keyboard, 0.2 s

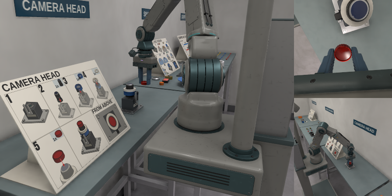R -9 280 1164, 0 100 0, -82 0 58, 34. Base. Camera 409, 0 30 95, 100 -1 0

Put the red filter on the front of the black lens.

> a23 r19 s14 q24 x34
